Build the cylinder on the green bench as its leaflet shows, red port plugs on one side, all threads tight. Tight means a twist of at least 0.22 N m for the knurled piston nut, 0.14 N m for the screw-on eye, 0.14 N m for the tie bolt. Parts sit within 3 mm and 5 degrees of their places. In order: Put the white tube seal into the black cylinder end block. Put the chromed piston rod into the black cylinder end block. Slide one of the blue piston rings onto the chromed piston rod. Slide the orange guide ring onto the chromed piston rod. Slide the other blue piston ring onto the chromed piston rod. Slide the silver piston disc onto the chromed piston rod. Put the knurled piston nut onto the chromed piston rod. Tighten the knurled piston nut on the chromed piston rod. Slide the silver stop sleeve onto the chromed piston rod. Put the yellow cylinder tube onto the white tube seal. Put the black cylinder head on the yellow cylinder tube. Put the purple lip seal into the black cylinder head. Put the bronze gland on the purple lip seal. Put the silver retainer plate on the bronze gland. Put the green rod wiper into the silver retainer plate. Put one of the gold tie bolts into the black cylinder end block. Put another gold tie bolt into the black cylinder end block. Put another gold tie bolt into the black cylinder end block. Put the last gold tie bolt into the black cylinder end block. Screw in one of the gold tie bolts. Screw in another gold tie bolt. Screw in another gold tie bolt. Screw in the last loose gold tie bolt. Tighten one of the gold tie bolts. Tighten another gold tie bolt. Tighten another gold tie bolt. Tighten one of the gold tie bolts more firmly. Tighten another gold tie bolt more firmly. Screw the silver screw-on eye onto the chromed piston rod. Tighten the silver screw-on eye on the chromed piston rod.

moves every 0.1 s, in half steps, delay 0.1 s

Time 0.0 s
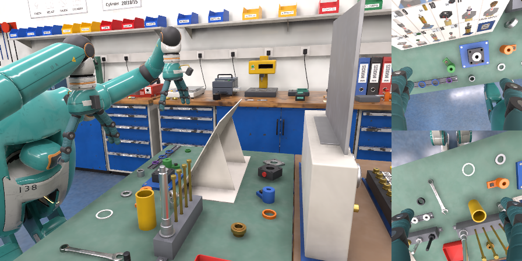C515 R429556415500600500553500585126t500425646i512574647m488574647e398524353 L476545503500600500447500415126t500575645i512426647m488426647e444521561

hold
R500492500 L500492500
R497476501499500497500e496484507 L497476501499500497500e495478502
R497456501e490466511 L495458502e487452506
R497442503499500497500e483450513 L496444501499500497500e478428507
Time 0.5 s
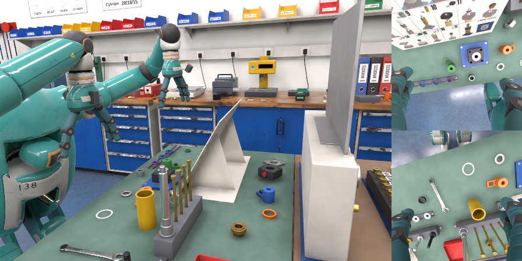C515 R429551415501600499553500585126t500425646i512574647m488574647e398522353 L475541503502600499447500415126t500575645i512426647m488426647e444519561

R497444501e482452515 L497444501e473418506
R499450502e478452514 L497448501498500499500e465410505
R500460500500500500500e475458512 L500458500e454398505
R501466498e472462514 L500466500e441372495
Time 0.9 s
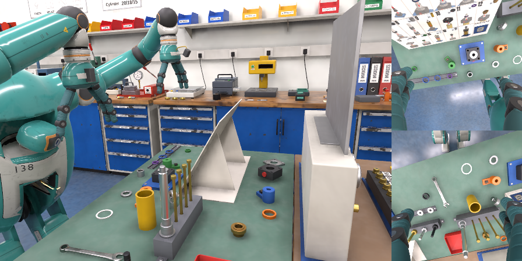C515 R429539416502600499553500585126t500425646i512574647m488574647e394511356 L475529503502600498447500415126t500575645i512426647m488426647e437501562

R501478498e470472515 L503476499502500501500e433360479
R503498497503500503500e476494515 L507494498503500503500e450388468
R506510496502500505500e491508508 L508510496e481448475
hold
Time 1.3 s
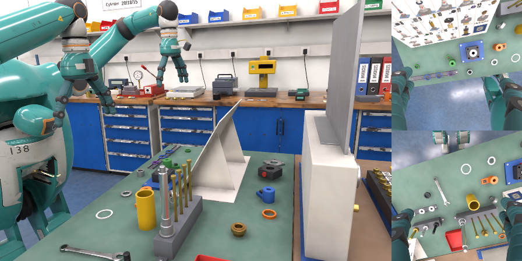C515 R429535415501600500553500585126t500425646i512574647m488574647e388505360 L475525503500600500447500415126t500575645i512426647m488426647e425473558

hold
hold
hold
B500501501
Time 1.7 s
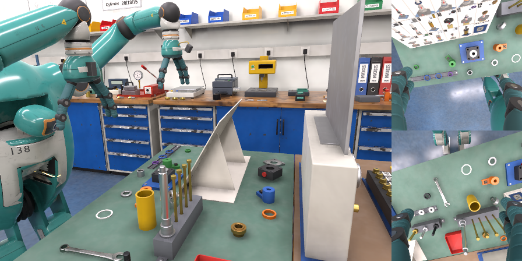C515 R429536415500600500553500585126t500425646i512574647m488574647e388506360 L476526503500600500447500415126t500575645i512426647m488426647e425472557

B499505502
L502500501 B499510504
B498514507
B498519509
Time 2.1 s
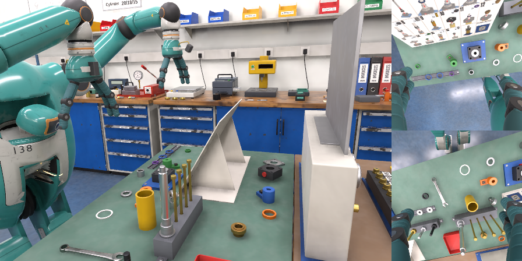C515 R431536418500600500553500585126t500425646i512574647m488574647e390506362 L476526506500600500448500415126t500575645i512426647m488426647e425472559

B497523511
B497526513
B496529514
B496532515
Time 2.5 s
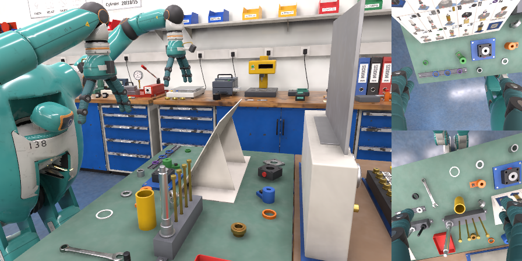C515 R437536431500600500549500587126t500425646i512574647m488574647e397506372 L479526521500600500451500413126t500575645i512426647m488426647e426472571

B496534517
B495535518
B495536517
B495537517
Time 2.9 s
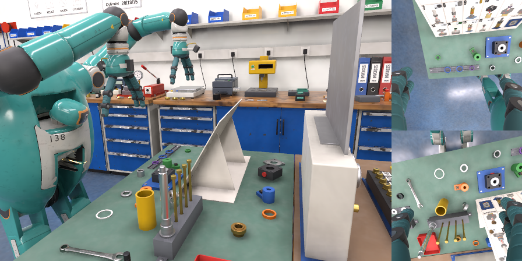C515 R444536450500600500545500589126t500425646i512574647m488574647e407506389 L482526542500600500456500410126t500575645i512426647m488426647e426472588

B496536518
B496535517
B496533516
B496531515
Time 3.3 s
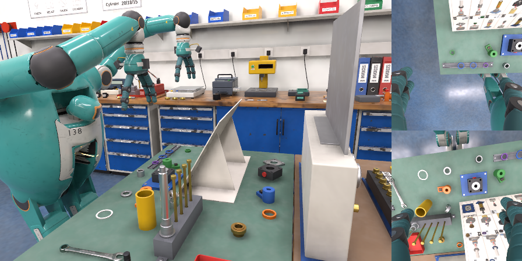C515 R451536470500600500540500592126t500425646i512574647m488574647e418506407 L484526564500600500461500408126t500575645i512426647m488426647e426473607

B496529514
B496525512
B497521510
B498517509
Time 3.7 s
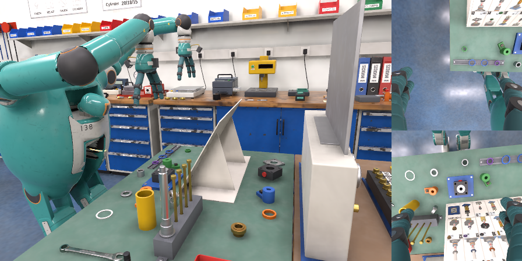C515 R456536486500600500536500593126t500425646i512574647m488574647e425506422 L485526581500600500464500407126t500575645i512426647m488426647e424473622

B499513507
B499509504
hold
hold
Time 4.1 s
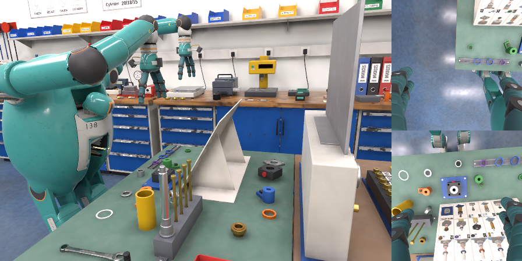C515 R457536492500600500535500594126t500425646i512574647m488574647e428506429 L485526588500600500466500406126t500575645i512426647m488426647e423473630

hold
hold
hold
hold
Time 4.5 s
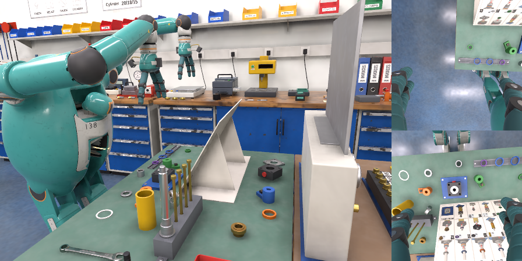C515 R457536491500600500535500594126t500425646i512574647m488574647e428506429 L484525587500600500466500406126t500575645i512426647m488426647e423472630

hold
hold
hold
hold
hold
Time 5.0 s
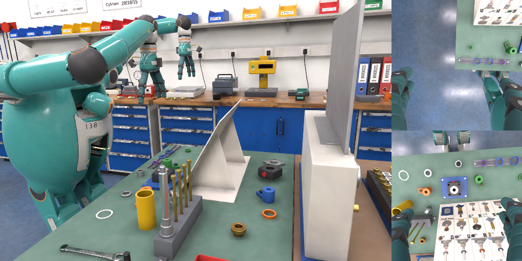C515 R457536492500600500535500594126t500425646i512574647m488574647e428506429 L484525587500600500466500406126t500575645i512426647m488426647e423472630

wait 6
R489518482t500502500i500498500m500498500e486494472
R479538461t500511500i500489500m500489500e471486444
R469550447t500512500i500488500m500488500e459480429
R465558442t500511499i500489499m500489499e455492428
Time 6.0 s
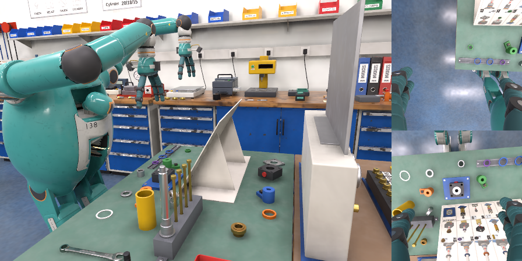C515 R455540488500600500535500594125t500428646i512570647m488570647e425505423 L485526587500600500466500406126t500575645i512426647m488426647e423472630

R462564437t500508499i500490499m500490499e454518430
R462566437t500506500i500489500m500489500
R462566437t500505500i500488500m500488500
R464566437t500506500i500487499m500487499
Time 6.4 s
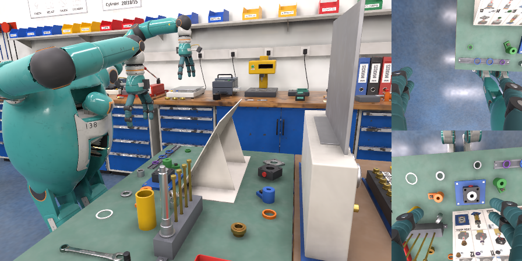C515 R447554474500600500535500594097t500441645i512555646m488555646e415507408 L484526587500600500466500406126t500575645i512426647m488426647e423472630

R464566439500498500500t500507500i500488495m500488495
R464564439t500508500i500488489m500488489
R464564437t500509500i500494493m500494493
R464564437t500509496i500496493m500496493
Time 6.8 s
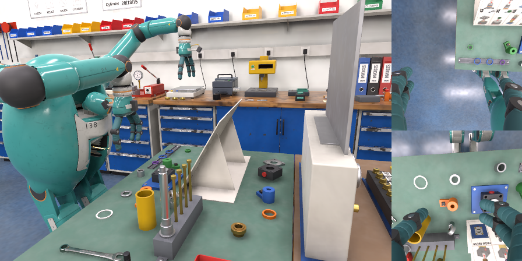C515 R439569460500600500534500594074t500449646i512539642m488539642e403516395 L484525587500600500466500406126t500575645i512426647m488426647e423472630

R464566437t500509492i500498496m500498496
R466566438t500509490
R464564439t500505493
R461562440t500504494
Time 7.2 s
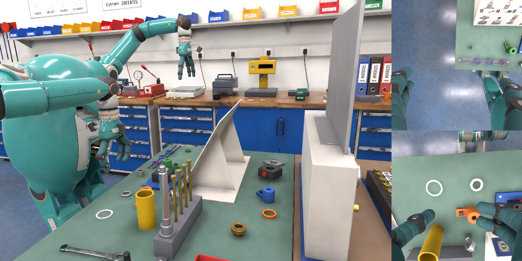C515 R431583446500600500534500594057t500461639i512534635m488534635e387521386 L484525587500600500466500406126t500575645i512426647m488426647e423472630

R466564446t500502501i500498499m500498499
R472562457t500505502i500495499m500495499
R484554473t500500499i500501500m500501500
R496542488i500502500m500502500
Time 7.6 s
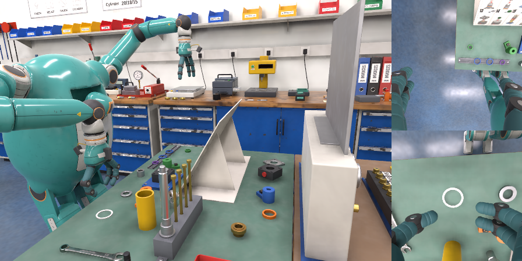C515 R423598435500600500534500594051t500465636i512533634m488533634e373525381 L484525587500600500466500406126t500575645i512426647m488426647e423472630

R499524496
Ri500501500m500501500
hold
hold
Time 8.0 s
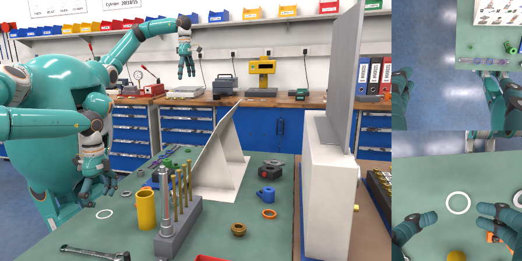C515 R423603433500600500534500594053t500465633i512534634m488534634e372527381 L484525587500600500466500406126t500575645i512426647m488426647e423472630

R504518501
R506536502
R506540500
R507536498
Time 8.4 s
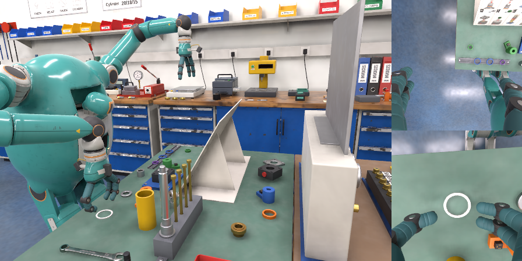C515 R423608433500600500534500594053t500464633i512534634m488534634e373530382 L485526587500600500466500406126t500575645i512426647m488426647e423472630

R502530501
R499524502
R500518500
R500512500
